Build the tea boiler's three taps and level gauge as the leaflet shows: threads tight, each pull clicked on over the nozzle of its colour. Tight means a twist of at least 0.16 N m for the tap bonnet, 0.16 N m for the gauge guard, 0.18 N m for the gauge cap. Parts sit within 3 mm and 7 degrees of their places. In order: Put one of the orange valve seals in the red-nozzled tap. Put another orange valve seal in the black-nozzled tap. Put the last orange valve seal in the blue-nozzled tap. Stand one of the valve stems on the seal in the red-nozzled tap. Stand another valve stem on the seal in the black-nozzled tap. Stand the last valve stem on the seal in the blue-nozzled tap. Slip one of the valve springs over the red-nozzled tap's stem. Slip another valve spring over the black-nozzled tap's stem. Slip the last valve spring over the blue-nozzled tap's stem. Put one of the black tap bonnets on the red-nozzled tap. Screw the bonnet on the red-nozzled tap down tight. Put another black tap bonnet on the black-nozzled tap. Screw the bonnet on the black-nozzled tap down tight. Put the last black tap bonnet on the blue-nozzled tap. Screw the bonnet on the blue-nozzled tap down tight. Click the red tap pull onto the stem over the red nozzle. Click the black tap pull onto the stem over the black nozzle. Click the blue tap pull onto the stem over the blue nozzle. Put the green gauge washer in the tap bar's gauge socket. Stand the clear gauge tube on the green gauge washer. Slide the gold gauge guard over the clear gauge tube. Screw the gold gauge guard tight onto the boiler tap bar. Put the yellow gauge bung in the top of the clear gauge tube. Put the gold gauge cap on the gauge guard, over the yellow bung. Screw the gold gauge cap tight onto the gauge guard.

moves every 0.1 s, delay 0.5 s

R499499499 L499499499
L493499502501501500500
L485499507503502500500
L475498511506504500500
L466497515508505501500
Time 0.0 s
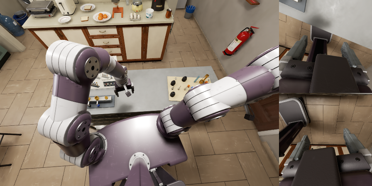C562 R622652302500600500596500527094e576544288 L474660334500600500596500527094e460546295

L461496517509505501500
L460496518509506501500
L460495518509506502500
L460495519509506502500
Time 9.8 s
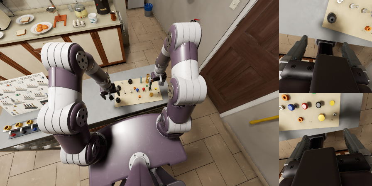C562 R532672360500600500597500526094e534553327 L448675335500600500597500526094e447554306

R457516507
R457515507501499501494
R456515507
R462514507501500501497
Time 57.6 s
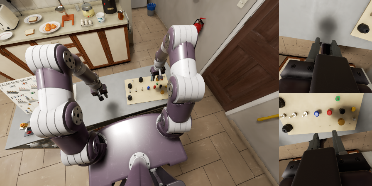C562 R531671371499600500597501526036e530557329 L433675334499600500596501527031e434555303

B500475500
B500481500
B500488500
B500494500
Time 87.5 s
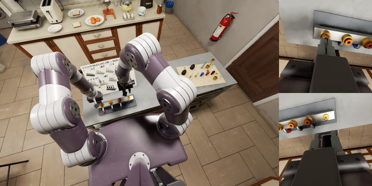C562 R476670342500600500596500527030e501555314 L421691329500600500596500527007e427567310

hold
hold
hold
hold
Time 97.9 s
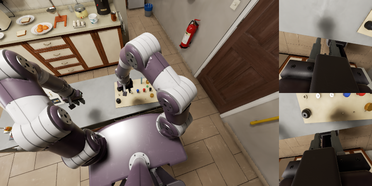C562 R476671341500600500596500527030e501555313 L397669319499600500596501527026e417551291

hold
hold
R502505504
R502511510500500500503
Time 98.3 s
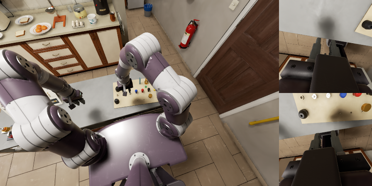C562 R476670341500600500596500527030e501555313 L397669319499600500596501527026e417551291

R502517516
R503522520500501500495
R503524522
R503523522
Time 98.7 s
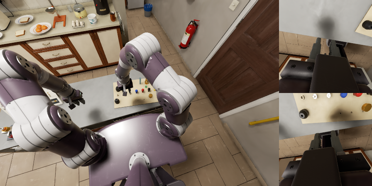C562 R476670342500600500596500527030e502555313 L398669319499600500596501527026e417551291

R503523521
R503523521
R503524521
R503524519501500501503
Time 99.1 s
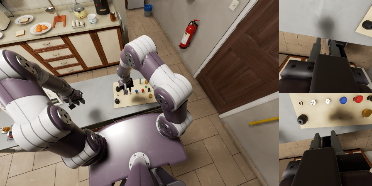C562 R477678348500600499596500527028e500562320 L398669319499600500596501527026e418551291

R503527514
R503529508501501500495
R501530503
R500530500
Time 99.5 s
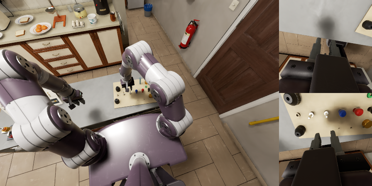C562 R477689358500600499596500527028e499572328 L398669319499600500596501527026e418550291

R500525499
R501516499
R501507499
R501502499
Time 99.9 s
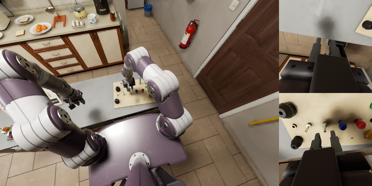C562 R478701364500600499597500526026e498584334 L398669319499600500596501527026e418550291

hold
hold
R501499499500500500494
hold
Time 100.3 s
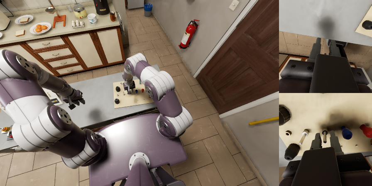C562 R478712364501600499597500526026e497593336 L398669319499600500596501527026e418550291

R500499499500500501494
hold
R501499500501499500495
hold
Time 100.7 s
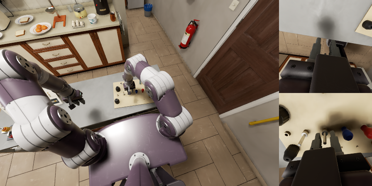C562 R478713365500600500597500526026e497594337 L398669319499600500596501527026e418550291

R501499499500500500497
hold
hold
hold
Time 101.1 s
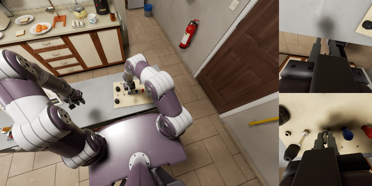C562 R478713364500600500597500526014e497594336 L398669319499600500596501527026e418550291

hold
R502491499
R502481499 L502499500
R502473499 L508501503
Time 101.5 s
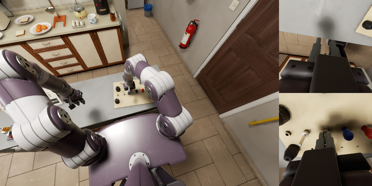C562 R478713364500600500596500526007e497594336 L398669319499600500596501527026e418550291

R501468499 L516503507
R501465499 L523505511
R502465499 L528507514
R506468499 L530508515
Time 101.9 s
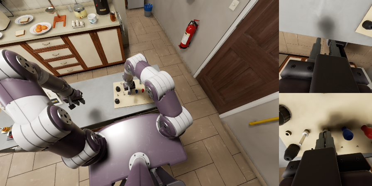C562 R478711364500600500596500526007e497593336 L398669319499600500596501527026e418550291

R512471497 L531508516
R519475494 L531508516
R525478492 L531508515
R528479491 L530509515
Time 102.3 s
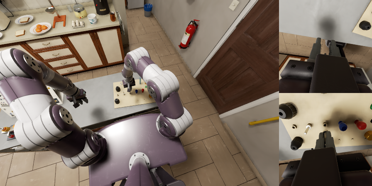C562 R478698364500600501596500526007e499581333 L403671322499600500596501527026e421551294

R529479491 L530509516
R528480492 L530508516
R528481492499500499500 L530508516
R530484492 L530508515501501499500
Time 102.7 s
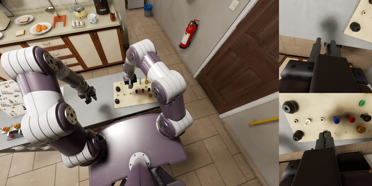C562 R483686363500600501596500526007e504570330 L416675329499600500596501527026e428555300

R531487493 L529509515
R533491494 L528510516
R534495495 L528511518
R534497495 L526512519
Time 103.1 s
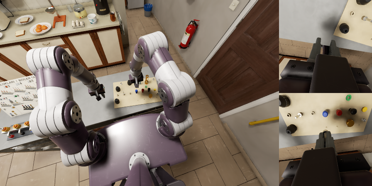C562 R495677360499600501596501526007e512560326 L429679336499600499596501527026e435559306

R534496495 L524514520
R534496495 L523515520
R533497495 L523515520
R526497496 L522516519
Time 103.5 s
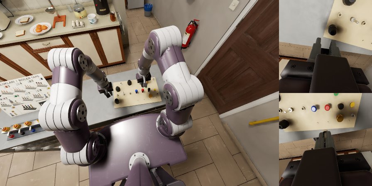C562 R508671357499600500596501526007e520554323 L441683343499600500597501526026e443564312

R518498496 L521517519
R509499498 L516520515
R503499499 L511524510
L505528505
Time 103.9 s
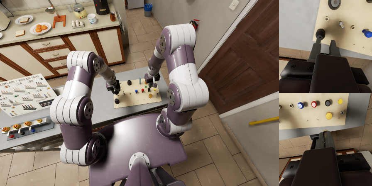C562 R522670355499600500596501526007e528552321 L452689352499600500596501526026e450572317

L501530501
L499526499
L499518499
L500508499
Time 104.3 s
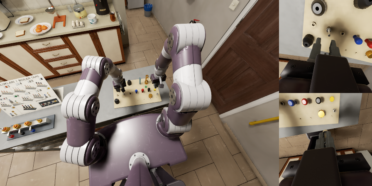C562 R531669354500600500596500526007e533551320 L461698360499600499596501526026e456582322

hold
hold
L499499499
L499499499500500500494
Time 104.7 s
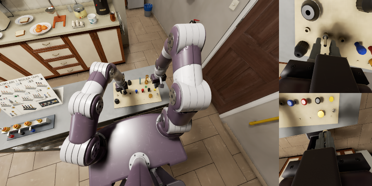C562 R531669354500600500596500526007e533551320 L463710361499600500597501526026e457594325

hold
L499500499500500500494
hold
L500499499500500500495
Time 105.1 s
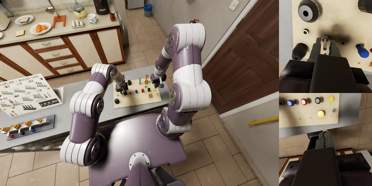C562 R531669354500600500596500526007e533551320 L463712361500600500597500526026e457595325

hold
L500499499500500500497
hold
hold
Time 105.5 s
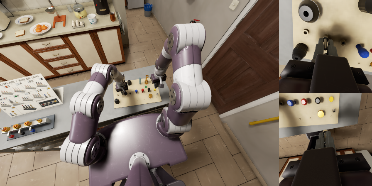C562 R531669354500600500596500526007e533551320 L462712361499600500597501526014e457596325

hold
hold
L499499499
R498499498 L498499499
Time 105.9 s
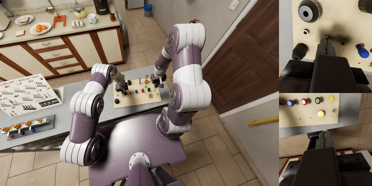C562 R531669354500600500596500526007e533551320 L463712362499600500596501526007e457596325

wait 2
R499498499
hold
R499499499 L499497498
L499489498
L499480499
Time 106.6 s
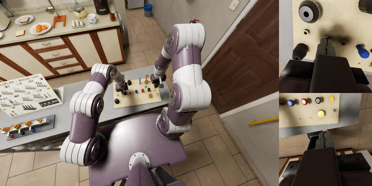C562 R531669354500600500596500526007e533551320 L462712362500600500596501526007e457596325

L498469499
L498460499500500499500
L498458497
L496461493
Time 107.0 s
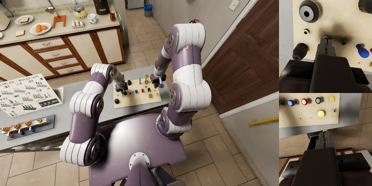C562 R530669354500600500596500526007e533550320 L462712361500600500596500526007e457595325

L490468484
L484474475
L482477469
L481479467
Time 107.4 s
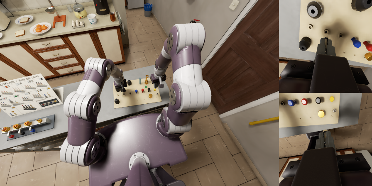C562 R531669354500600500596500526007e533551320 L462697361500600500597500526007e456585322

L481480466
L481480467
L481479467
L481480468
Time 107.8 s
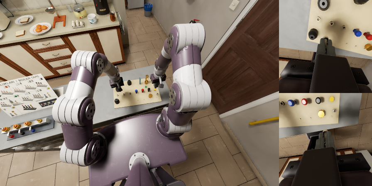C562 R530669354500600500596500526007e533551320 L457684354501600500597499526007e453570316

L485484474
L489489482
L494494490
hold
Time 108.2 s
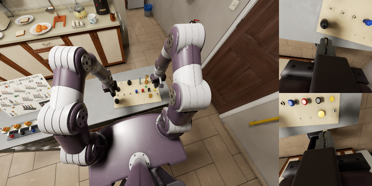C562 R531669354500600500596500526007e533551320 L449676340501600501597499526007e448558307

hold
hold
hold
B500503500
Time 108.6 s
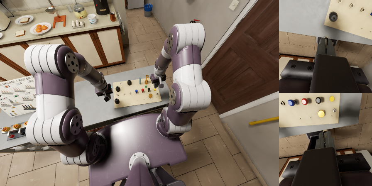C562 R531669354500600500596500526007e533551321 L443670331501600500597499526007e444550299

B500509500
B500515500
B500521500
B500528500
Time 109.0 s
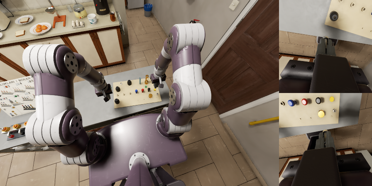C562 R530669354500600500596500526007e533551320 L443669330500600500597500526007e444550298

B500534500
B499539500
B499544500
B500549499
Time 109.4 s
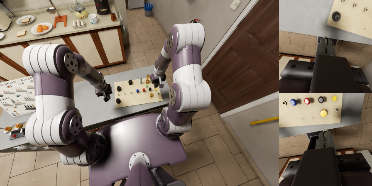C562 R530669354500600500596500526007e533551320 L442669330500600500597500526007e444550298

B500554499
B500558500
B500561500
B499564500
